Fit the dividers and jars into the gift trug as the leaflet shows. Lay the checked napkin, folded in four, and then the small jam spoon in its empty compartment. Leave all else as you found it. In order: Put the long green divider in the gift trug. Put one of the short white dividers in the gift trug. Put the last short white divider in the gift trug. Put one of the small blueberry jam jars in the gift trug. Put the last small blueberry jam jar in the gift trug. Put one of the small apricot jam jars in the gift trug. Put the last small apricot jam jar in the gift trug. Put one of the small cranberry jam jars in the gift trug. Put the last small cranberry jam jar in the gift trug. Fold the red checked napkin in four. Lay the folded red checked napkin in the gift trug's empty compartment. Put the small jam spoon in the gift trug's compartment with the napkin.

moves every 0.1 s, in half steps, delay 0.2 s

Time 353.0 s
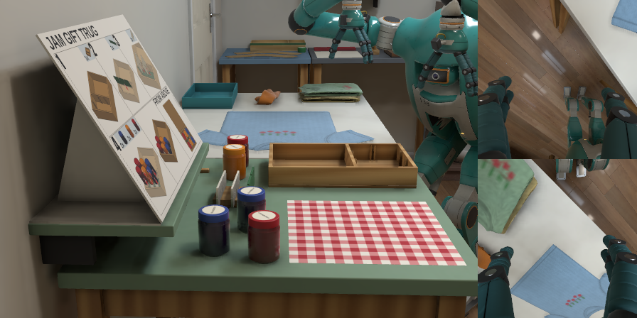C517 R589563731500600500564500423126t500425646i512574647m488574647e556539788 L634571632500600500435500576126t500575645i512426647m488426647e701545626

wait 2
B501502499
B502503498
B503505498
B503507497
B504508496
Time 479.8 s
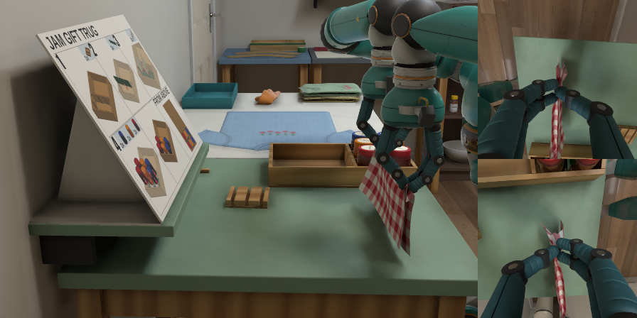C517 R567576516501600499600499492000t500494643i512506645m488506645e558531589 L564576465501600500400501506000t500506643i512493645m488494645e609527406

hold
hold
hold
R481508501 L483508502
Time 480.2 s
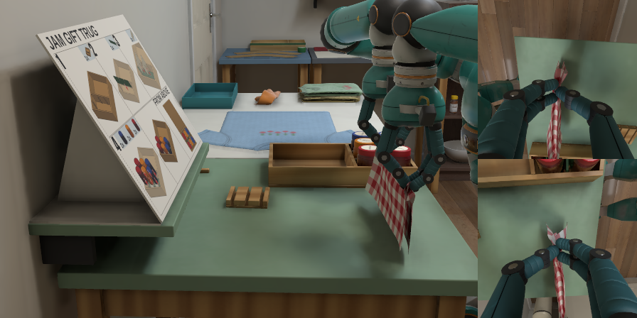C517 R567576516502600500600498493000t500494643i512506645m488506645e558531589 L564576465501600500400501506000t500506643i512493645m488494645e609527406

R464516502 L464516502
R450526503502502501500 L451524504500502500500
R447532504 L447530504
R448536502 L447536504
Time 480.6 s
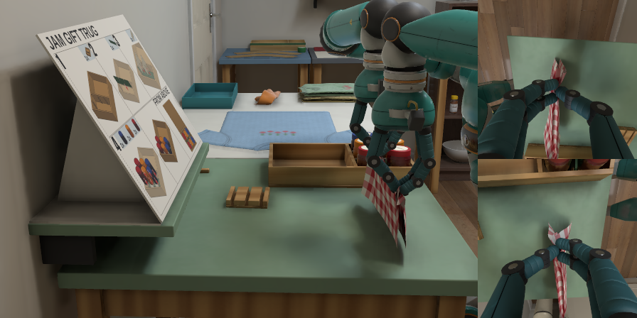C517 R562578517502600500600498492000t500494643i512506645m488506645e557533589 L559578465502600500400502506000t500506643i512493645m488494645e606528407

R450538503 L450538503
R450540503 L451540502
R454542504 L452542503
R454542504 L452542503
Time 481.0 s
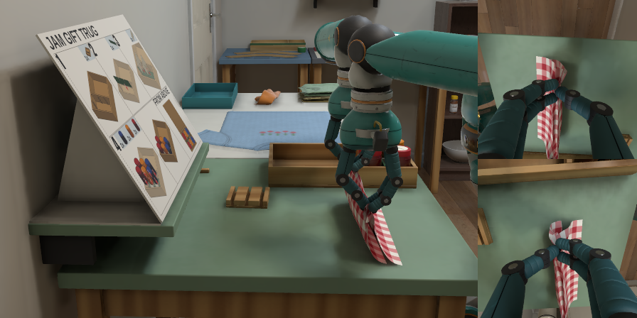C517 R551586517502600500600498492000t500494643i512506645m488506645e556538590 L548586466502600500400502507000t500506643i512493645m488494645e597531409

R454542504 L452542503
R452542503e499516497 L452542503
R454542504 L454540504
R461536503 L461534503
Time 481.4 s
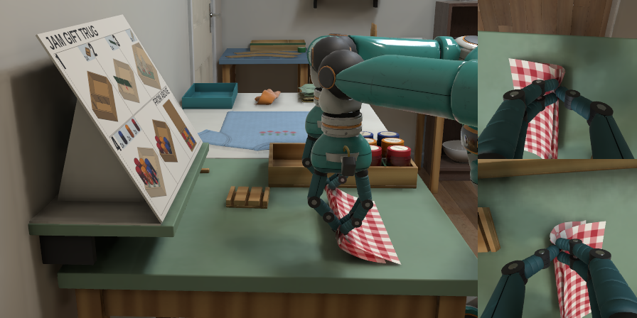C517 R539596518502600501600498492000t500494643i512506645m488506645e556544590 L536597466502600500400502507000t500506643i512493645m488494645e588537413

R471528502t500502500 L471528502
R484514500t500498501i500503501m500501500 L486516501t500501500i500499500m500499500
Rt500492502i500508502m500507501 L496504500t500508501i500493501m500493501
Rt500488502i500512502m500511501 Lt500512502i500489501m500489501
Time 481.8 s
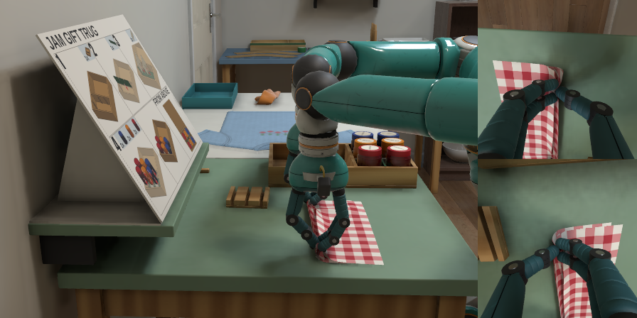C517 R533602519502600500600498492000t500494644i512506645m488507645e556547589 L530603467502600500400502507000t500507643i512493645m488494645e583540415

Rt500489501m500510501 Li500490501m500490501
R499500502 Lt500506501i500494501m500494501
hold
hold
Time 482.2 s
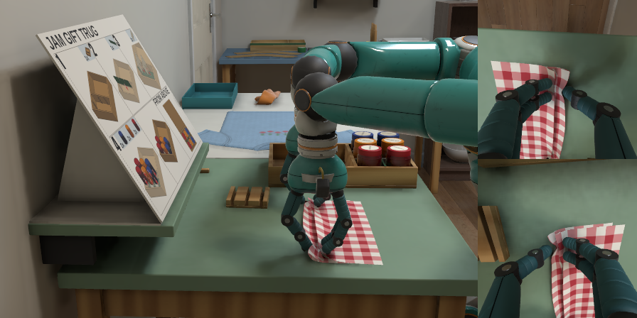C517 R533602519501600500600499492017t500482645i512517647m488516646e556547589 L530603467502600500400502507017t500517645i512484646m488484646e583540415

R500498500 L497498501
R491490499 L490490501
R481482501 L483482502
R477486500 L477486500e487494511
R474494501 L472494500
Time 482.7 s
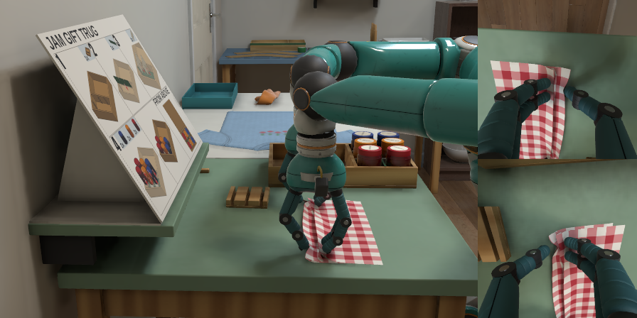C517 R531601519501600500600499492020t500480645i512518647m488518646e556546588 L529601467501600500400501507019t500519645i512482647m488483647e582540416

R473500503 L471500502
R473506503 L473506503
R476512502 L477512503
R481514501 L481514501
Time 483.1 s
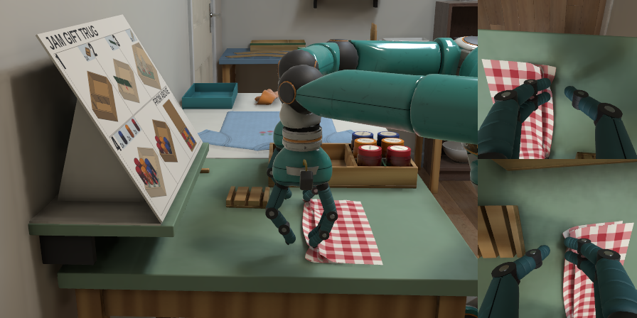C517 R526600520501600500600499492020t500480645i512518647m488518646e556547586 L523600467502600500400502507019t500519645i512482647m488483647e578541419

R488510500 L488510500
hold
hold
hold
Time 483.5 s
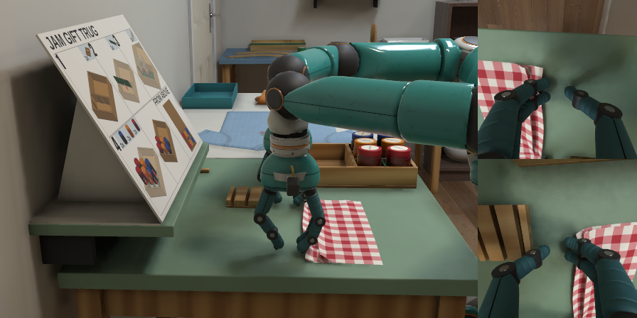C517 R522602520502600500600499492020t500480645i512518647m488518646e556548585 L520602468502600500400502507019t500519645i512482647m488483647e576542420

R500482500 L500482500
R500466500 L500464500
R500456500 L500454500
R501456503e503470502 L500456500t500504500i500496500m500496500
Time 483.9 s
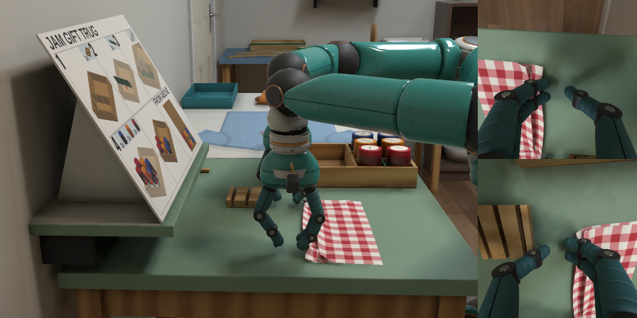C517 R522598520501600500600499492020t500480645i512518647m488518646e556546585 L519599468501600500400501507019t500519645i512482647m488483647e576541420

R499458509500506500500 L504460505500508500500t500512500i500487500m500487500
R498462524500514500500 L513466514500520500500t500520500i500480500m500480500
R494470554500530500500 L522478526498536499500t500521500i500479500m500479500
R492476583500544500500 L530490540498550499500t500514500
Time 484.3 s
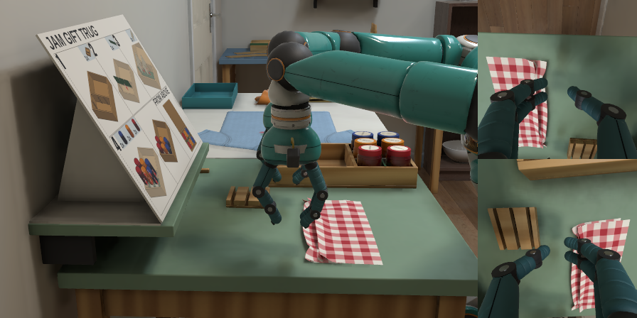C517 R522590521501600500599499489020t500480645i512518647m488518646e556541585 L520591468501600500401501511035t500527646i512475647m488475647e577538420

R490480605500550500500 L541498553500560500500
R490480614500552500500e506490602 L547500559500562500500
R489480616500552500500e515484603 L551502564500564500500e486500513
R489480616500552500500 L551502564500564500500e483494518
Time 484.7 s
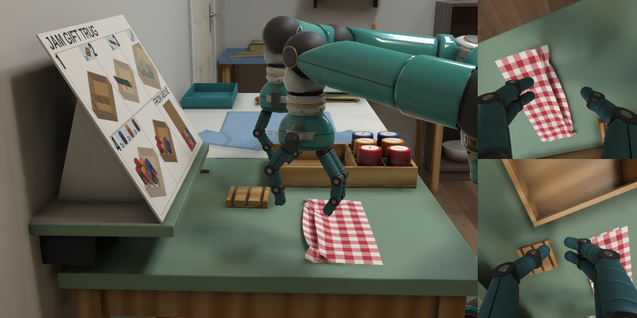C517 R520585543500600500588500453020t500480645i512518647m488518646e556539607 L529589479501600499415501553069t500544646i512458647m488458647e575538422

R488480618500554500500 L549500563500564500500
R491484617501554498500 L550502561501564498500
R490480619501554498500 L551500564501564498500
R491480617500552500500e538486575 L549502563501564498500
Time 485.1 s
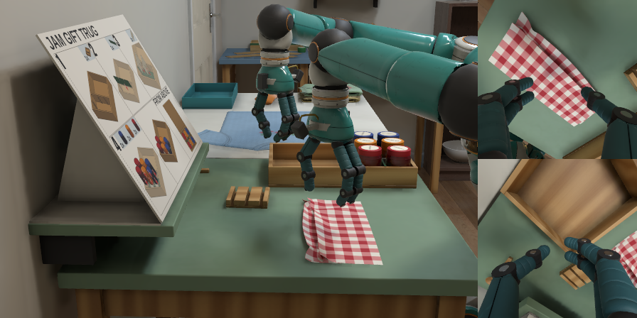C517 R518580569500600499563500422020t500480645i512518647m488518646e562537627 L540589493500600499450501586069t500544646i512457647m488458647e571538426

R488480618500552500500e543482571 L546502561500560500500
R489480616502552501500 L543500554500554500500
R490482610503550499500 L533500542501542498500
R490484598501544498500 L524502527501528498500
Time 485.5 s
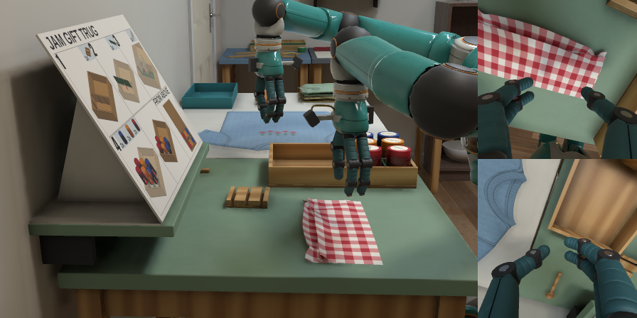C517 R516576594500600500528500404020t500480645i512518647m488518646e570534642 L550589506499600498492501600069t500544646i512457647m488458647e564539434

R492488574500534500500 L511502513500514500500
R494492550502522501500 L502500504
R498496524502512501500
R499498509
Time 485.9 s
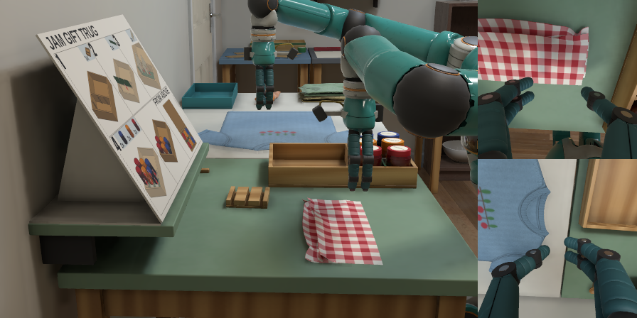C517 R515573611500600500502500400020t500480645i512518647m488518646e576533649 L553589510499600499506501600069t500544646i512457647m488458647e562540437

hold
hold
hold
B503505500
B508512500
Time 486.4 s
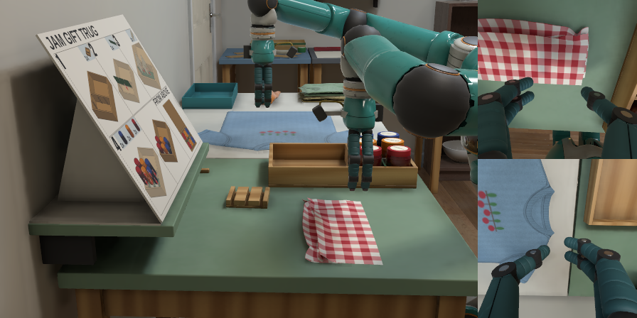C517 R515573612500600500500500400020t500480645i512518647m488518646e576533650 L553589510499600499506501600069t500544646i512457647m488458647e562540437

B513520500
R497502494 B516526500
B518530500
B518529500
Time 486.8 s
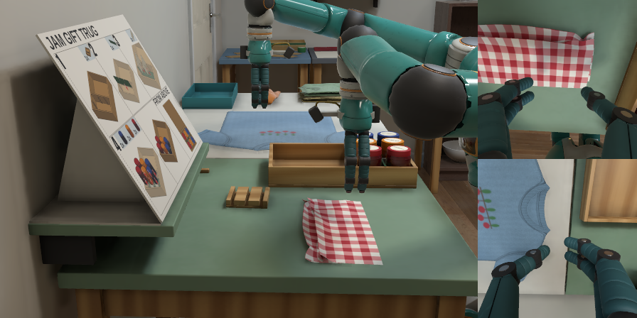C517 R512573608499600500500500400020t500480645i512518647m488518646e573533645 L550589506499600499506501600069t500544646i512457647m488458647e558540433

B516525500
B512519500
B507511500
hold
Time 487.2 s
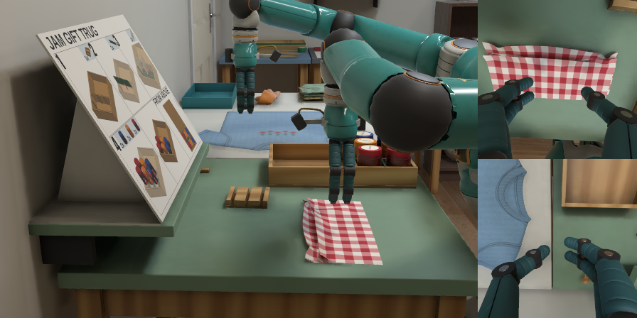C517 R503573595500600500500500400020t500480645i512518647m488518646e564533633 L541589494500600499506501600069t500544646i512457647m488458647e550540421

hold
hold
hold
hold
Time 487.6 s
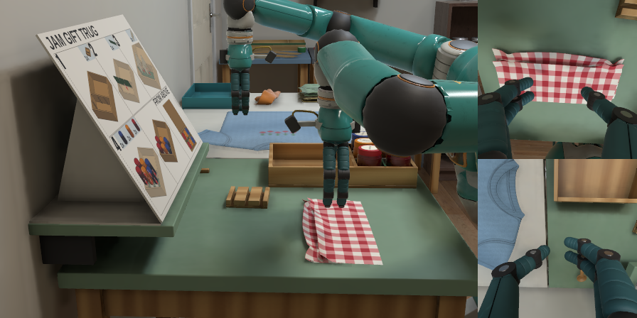C517 R501573593500600500500500400020t500480645i512518647m488518646e562533631 L540589491499600499506501600069t500544646i512457647m488458647e548540418

hold
hold
hold
Rt500494503i500507502m500507502
Rt500480505i500524505m500524505
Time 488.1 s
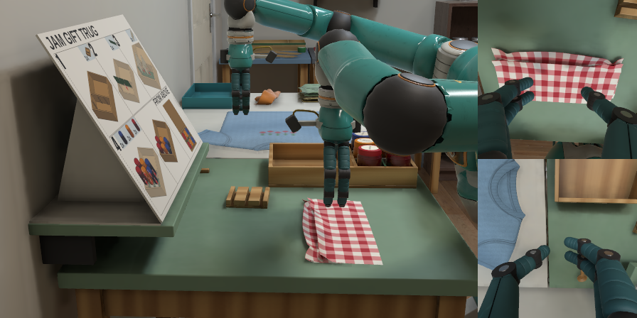C517 R501573593500600500500500400020t500480645i512518647m488518646e562533631 L540589491499600499506501600069t500544646i512457647m488458647e548540418

Rt500458504i500542503m500538504
Rt500457499i500545498m500546498
Rt500465495i500533495m500534495
hold
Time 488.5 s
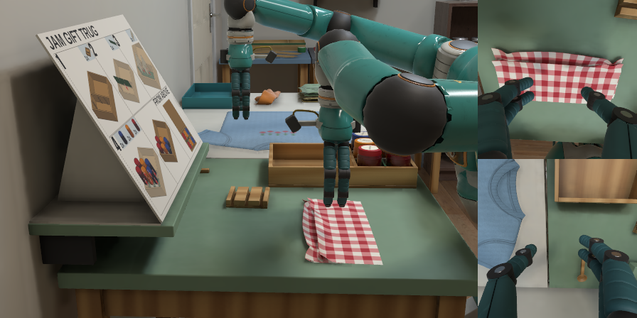C517 R501573593500600500500500400081t500450651i512549652m488547652e562533631 L540589491499600499506501600069t500544646i512457647m488458647e548540418

Rt500492497
hold
L500502500
L503520499
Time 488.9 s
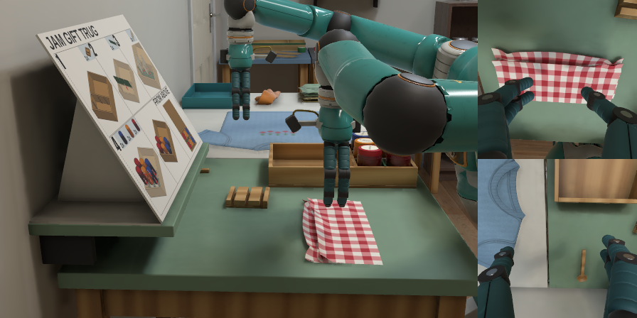C517 R501573593500600500500500400126t500425646i512573647m488573647e562533631 L540589491499600499506501600069t500544646i512457647m488458647e548540418

L507542500500502500500
L510552499
L510548499
L504528500
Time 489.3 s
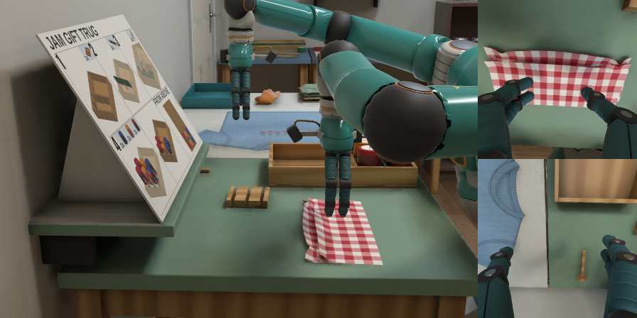C517 R501573593500600500500500400126t500425645i512573647m488573647e562533631 L541595491499600499506501600069t500544646i512457647m488457647e548542418

hold
hold
L501500498
hold
L500504500
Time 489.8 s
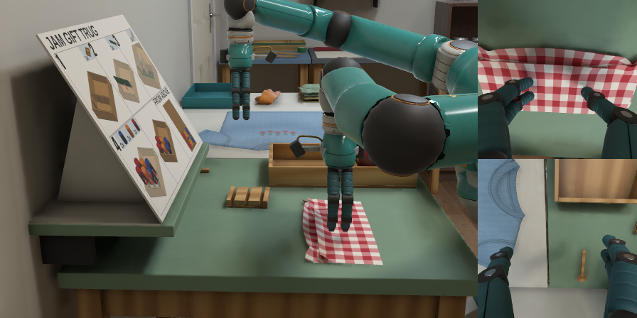C517 R501573593500600500500500400126t500425645i512573647m488573647e562533631 L542600491499600499507501600069t500544646i512457647m488457647e548546417

L500508500499502497500
L500510500
L500510500
L500510500
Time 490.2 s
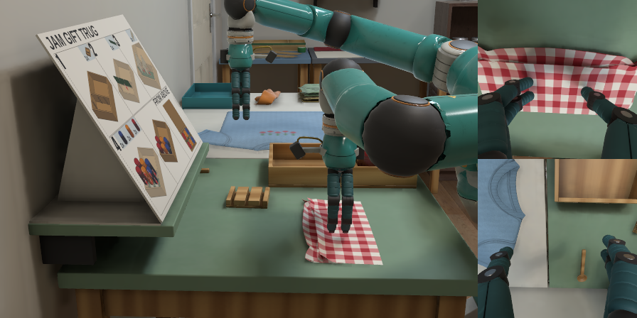C517 R501573593500600500500500400126t500425645i512573647m488573647e562533631 L542601491500600498507501600069t500544646i512457647m488457647e548546417

L501510498
L500510500
L500510500
L500500500
